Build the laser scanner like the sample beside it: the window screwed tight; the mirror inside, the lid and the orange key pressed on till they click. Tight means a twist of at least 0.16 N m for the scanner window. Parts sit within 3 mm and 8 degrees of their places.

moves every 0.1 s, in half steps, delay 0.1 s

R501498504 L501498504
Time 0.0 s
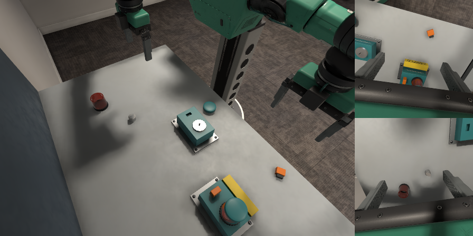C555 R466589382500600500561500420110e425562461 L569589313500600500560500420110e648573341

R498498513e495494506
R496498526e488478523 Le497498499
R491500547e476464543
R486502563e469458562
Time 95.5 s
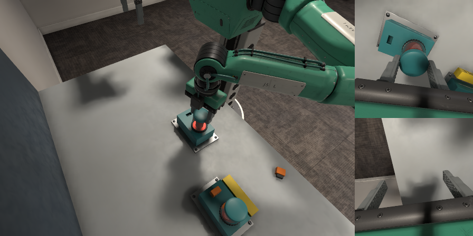C555 R454589435500600500561500420110e409553514 L518621339500600500574500432052e609567320

L503486501
L501484502
L501484502
L501486502
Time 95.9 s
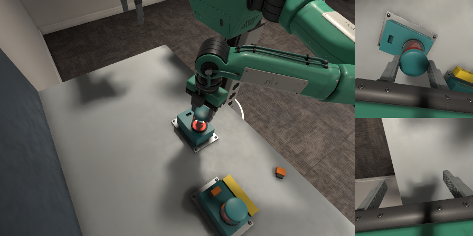C555 R454589435500600500561500420110e409553514 L518619339500600500574500432052e609567320

hold
hold
L501500502
L501502502
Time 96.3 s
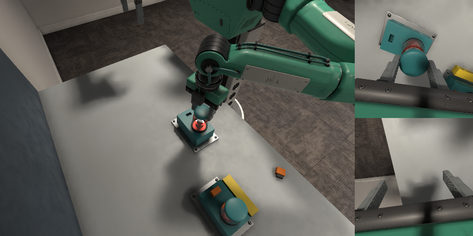C555 R454589435500600500561500420110e409553514 L518617339500600500574500432052e609566320

L501506504
L501508504
L501510504
L501510504
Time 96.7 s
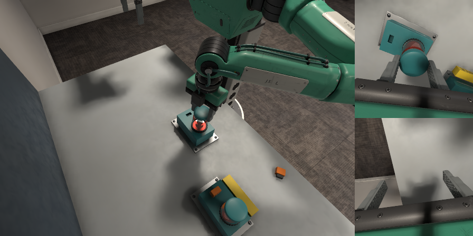C555 R454589435500600500561500420110e409553514 L518619339500600500574500432052e609567320

L501508502
L501506502
L501504502
L501502504
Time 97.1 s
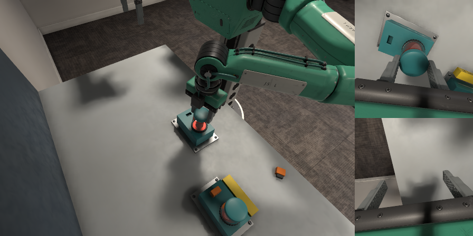C555 R454589435500600500561500420110e409553514 L518621339500600500574500432052e609567320

L501502504
L501502504
L501504502
L501506504
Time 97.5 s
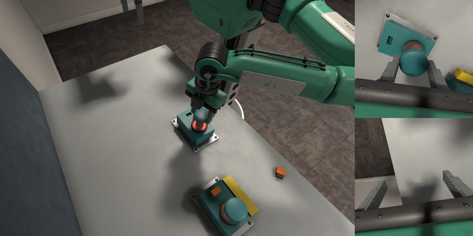C555 R454589435500600500561500420110e409553514 L518622339500600500574500432052e609568320

L503508503
L504504505
L502504506
hold
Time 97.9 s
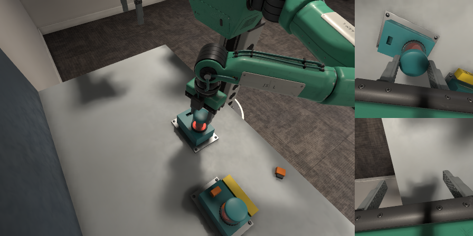C555 R454589435500600500561500420110e409553514 L518622339500600500574500432052e609568320

hold
L502504506502502499507
L502502506502502499514
L501502504500500500511
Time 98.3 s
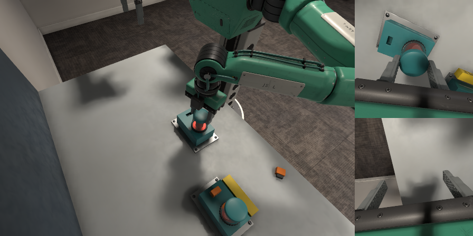C555 R454589435500600500561500420110e409553514 L518623339500600500573500432053e609568320

L501496502
L501492502
L501488502
L501484502
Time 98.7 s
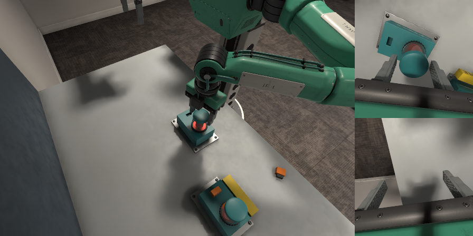C555 R454589435500600500561500420110e409553514 L518623339500600500573500432064e609568320

L501478504500500500496
L501478504
L499480504e493486498
L501488502e497490499
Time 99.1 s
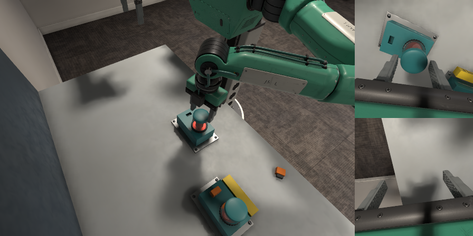C555 R454589435500600500561500420110e409553514 L518619340500600500573500432060e609567320

hold
hold
L501498502500500500475
hold
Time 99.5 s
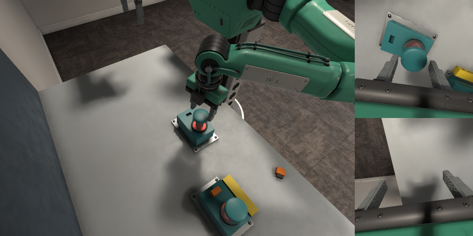C555 R454589435500600500561500420110e409552514 L518618339500600500573500432060e609566320

hold
hold
L501498502500500500481
hold
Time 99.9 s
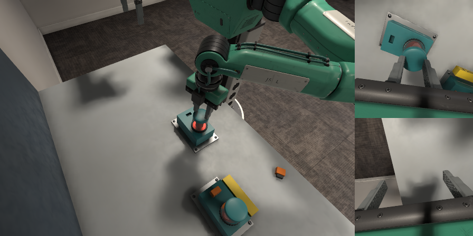C555 R454589435500600500561500420110e409552514 L518618339500600500573500432035e609566320

hold
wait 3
L501502502
L500506500
L501508502
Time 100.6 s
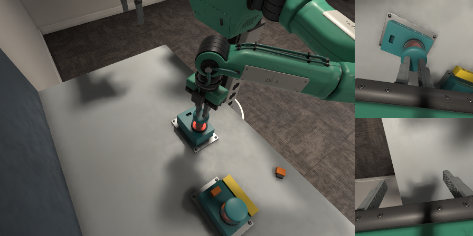C555 R454589435500600500561500420110e409552514 L518618339500600500573500432016e609566320

L501506502
L501508504
L501512504
L499516503
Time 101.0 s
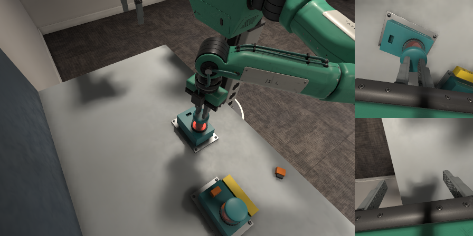C555 R454589435500600500561500420110e409552514 L518619339500600500573500432016e609566320

L499518503
L499522503
L501526502
L501530504
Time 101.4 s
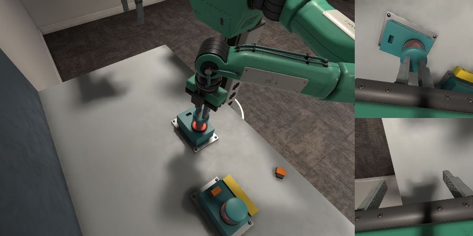C555 R454589435500600500561500420110e409552514 L518619339500600500573500432016e609566320

L501532504
L501534504
L501536504
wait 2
L499528504
L499520504
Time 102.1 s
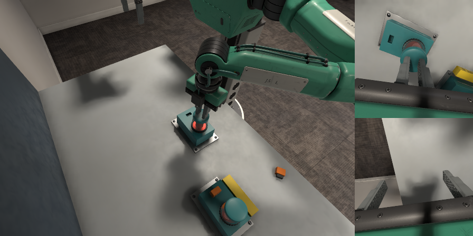C555 R454589436500600500561500420110e409553514 L518619339500600499573500432016e609567320

L499510504
L499500504
L501494504
L501488502500500500524
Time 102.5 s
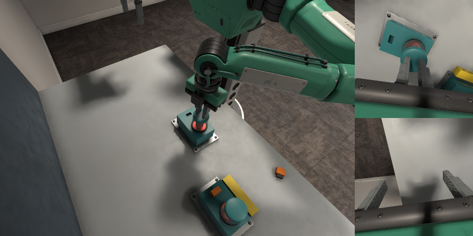C555 R454589435500600500560500420110e409553514 L518619339500600500573500432016e608567320

L503486503
hold
L501496502
L500498500500500500526
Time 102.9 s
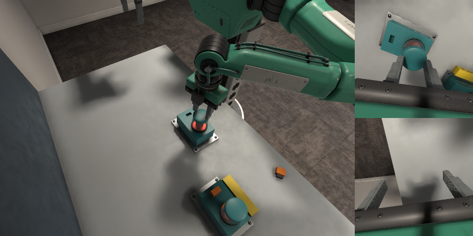C555 R454589435500600500561500420110e409552514 L518617339500600500573500432040e609566320

hold
hold
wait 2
L501500504
L499504504
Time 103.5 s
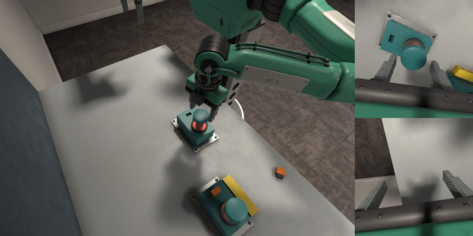C555 R454589435500600500561500420110e409552514 L518617339501600500573500432066e609566320

L499508504
L501512504
L501512504
L501510502
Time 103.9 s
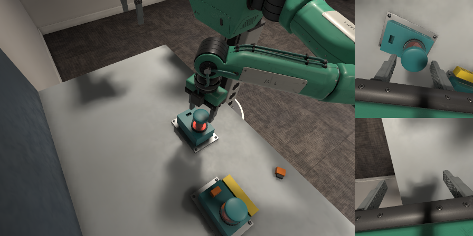C555 R454589435500600500561500420110e409552514 L518619339501600500573500432066e608567320

L501508502
L503506501
hold
hold
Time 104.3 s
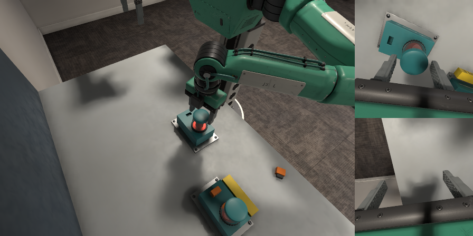C555 R454589435500600500561500420110e409552514 L518621339501600500573500432066e609567320

L501498502498500501460
L499498503498500501460
L499498503500500500460
L501498502501500502490
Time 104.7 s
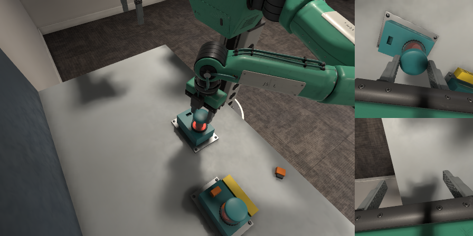C555 R454589435500600500561500420110e409552514 L518621339500600500573499432053e609567320

L501498502501500502490
L501498502500500500490
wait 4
L501496502
L501494502
L501492502
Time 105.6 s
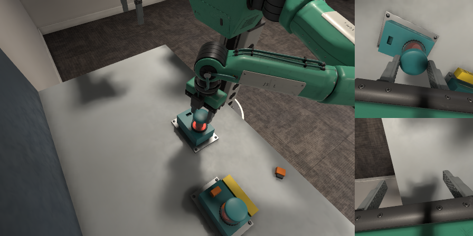C555 R454589435500600500561500420110e409552514 L518621339500600500573500432052e609567320

L501490502
hold
L501498504
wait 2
L501490502
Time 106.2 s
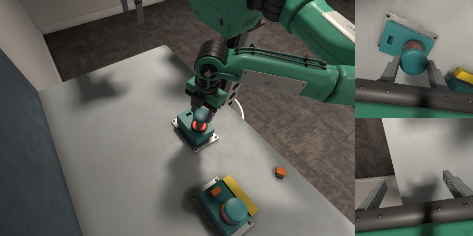C555 R454589435500600500561500420110e409552514 L518620339500600500573500432052e609567320

L500484500
L501478502
L499474504
L499470504
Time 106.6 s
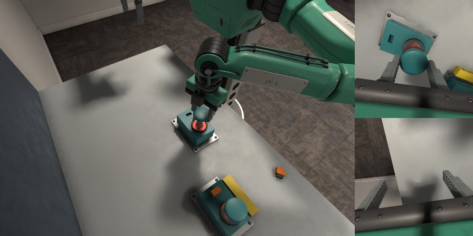C555 R454589435500600500561500420110e409552514 L518618339500600500573500432052e609567320

L499470504
L501476504
L503484501
hold
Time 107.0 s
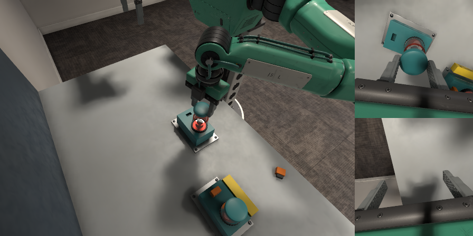C555 R454589435500600500561500420110e409552514 L518612339500600500573500432052e608565320

L501500502
L501510502
L501516502
L502518499
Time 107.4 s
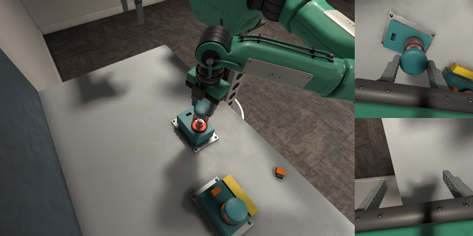C555 R454589435500600500561500420110e409552514 L518613339500600500573500432052e608565320

L503518501
L501516502
L501514504e496498499
L501512504
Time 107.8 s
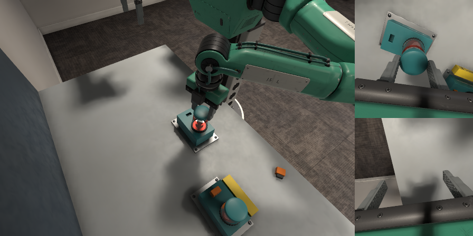C555 R454589435500600500561500420110e409552514 L518617339500600500573500432052e609567320

L501508504
L499506504
L499506503
L500504500
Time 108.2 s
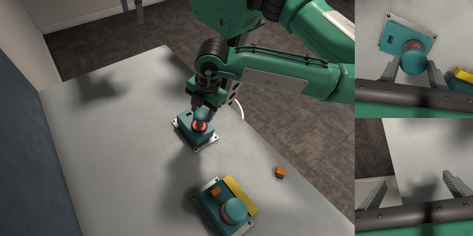C555 R454589435500600500561500420110e409552514 L518619339500600500573500432052e609566320

hold
L503502501
hold
L501504502
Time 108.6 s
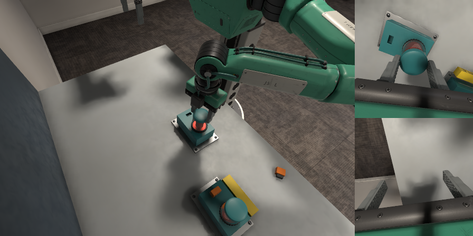C555 R454589435500600500561500420110e409552514 L518620339500600500573500432052e609567320

L501504502
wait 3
L501502502
L501504502
L501506502
L503508501
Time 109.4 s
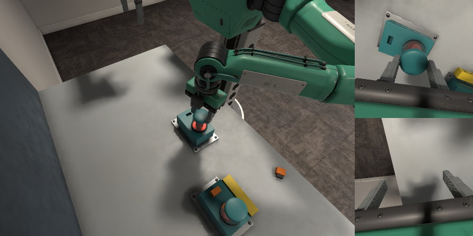C555 R454589435500600500561500420110e409552514 L518621339500600500573500432052e609567320

L503510501
L503512501
L502512499
L500514500
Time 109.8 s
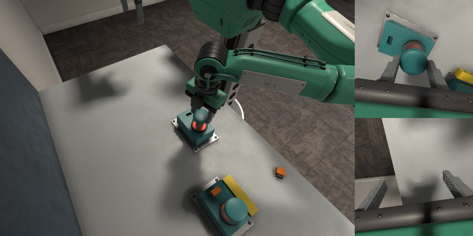C555 R454589435500600500561500420110e409553514 L518621339500600500573500432052e609567320

L500516500
L500518500
L500520500
hold
hold
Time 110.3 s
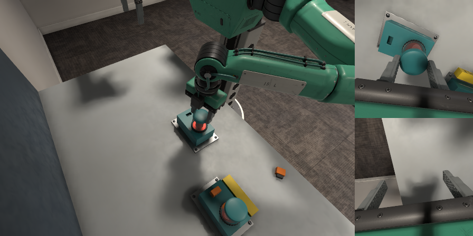C555 R454589435500600500561500420110e409553514 L518622339500600500573500432053e609567320

hold
L503514501
L503512501
L503510501
L503506501
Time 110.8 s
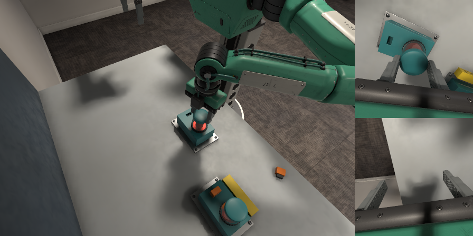C555 R454589435500600500560500420110e409553514 L518622339500600500573500432052e609567320

L501504502
L501500502
L501498502
L501496502
hold
L501494502
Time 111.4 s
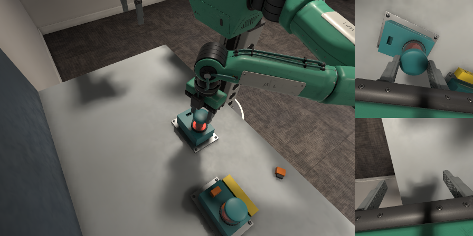C555 R454589435500600500561500420110e409553514 L518622339500600500573500432052e609567320

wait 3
L501496502
L501498502500500500517
L501500502
hold
hold
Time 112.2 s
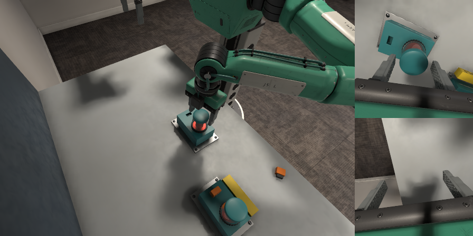C555 R454589435500600500561500420110e409552514 L518622339500600500573500432069e609567320

hold
hold
L499484503
L499470503
L507462502
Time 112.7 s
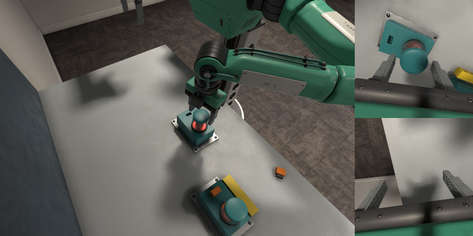C555 R454589435500600500561500420110e409552514 L517620339500600500573500432069e609567320

L516462499
L526466490495498504500
L536476480492496507500
L546492473490494507500
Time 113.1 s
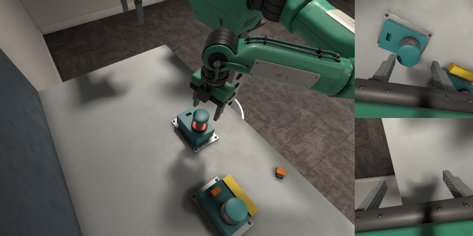C555 R454589435500600500561500420110e409552514 L522613337498600498574500433069e612565321

L554504471487494506500
L555510468487494506500
L555510468488494508500
L557510468488494508500
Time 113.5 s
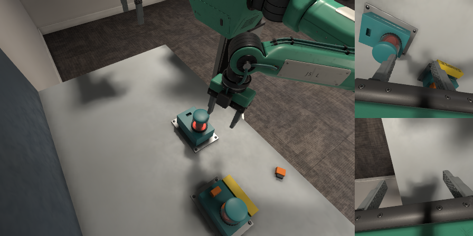C555 R454589435500600500561500420110e409552514 L533614330493599489577498436069e627564327

L559512467488494508500
L559512467488494508500
L557512468488494508497
L556512466488494508500
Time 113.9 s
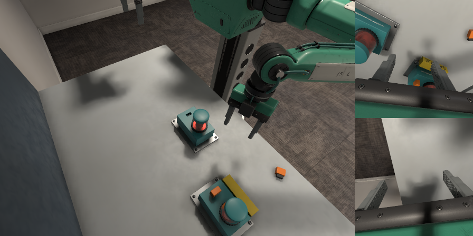C555 R454589435500600500561500420110e409553514 L546617322488597480580497440069e644562337

L558510465488496508500e558494551
L561508466487496506500e556498554
L561508466488494508496
L559510467488494508500
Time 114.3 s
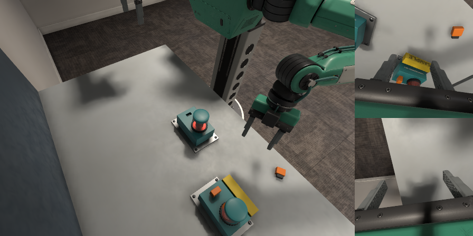C555 R454589435500600500561500420110e409553514 L559619314483594470582497443062e657560349

L559510467488494508500
L554514473488494508500
L552520478488492508496
L546530486484492509500
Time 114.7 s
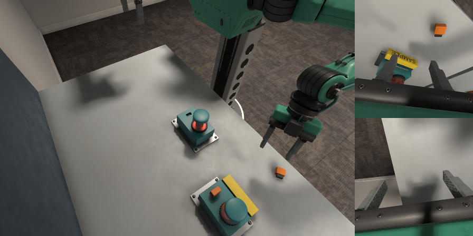C555 R454589435500600500561500420110e409553514 L571623307479590461585497447058e667558361

L541540491479490513500e526500544
L539546496478490515500e524514545
L535548499478490515500
L532544501479490513500
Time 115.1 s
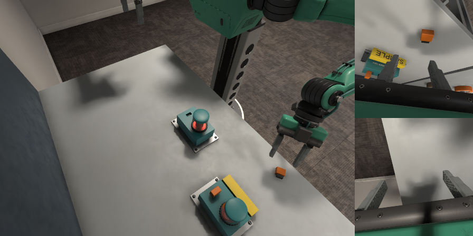C555 R454589435500600500561500420110e409552514 L580633305474581447589498454058e673558371

L525536501483492512497
L521528500488494508500
L517520501491496505500
L507508502495498504500
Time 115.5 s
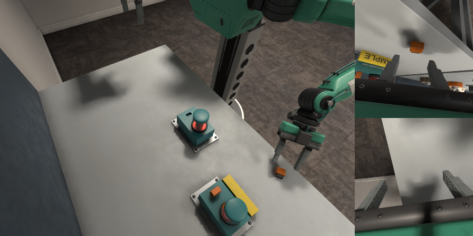C555 R454589435500600500561500420110e409553514 L585641305472572437591500459055e676563378

hold
hold
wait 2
L501502502
L500506500500500500497
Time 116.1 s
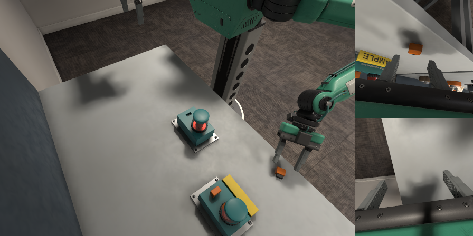C555 R454589435500600500561500420110e409553514 L586641305471571435592500460055e677565380

L497510499
L497512497500500500497
L499516496
L499518496
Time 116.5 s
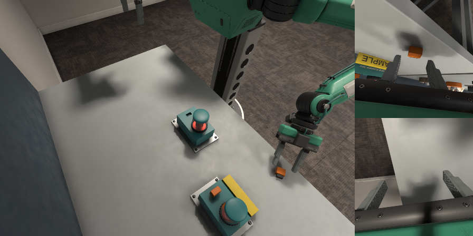C555 R454589435500600500561500420110e409553514 L585644304471571435592500460050e676566378

L497514497
L497512499
L499510498
L499506498500500500497
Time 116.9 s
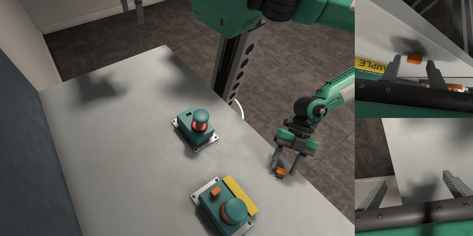C555 R454589435500600500561500420110e409553514 L585648303471571435592500460050e675568376

hold
hold
hold
hold
hold
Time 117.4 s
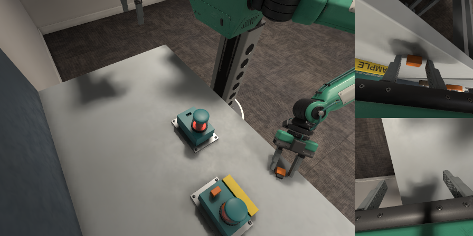C555 R454589435500600500561500420110e409553514 L584649302471571436592500460047e675568375

L501498502500500500460
L501498502500500500460
L499496503498500501460
L499496504498500501472
L501498504
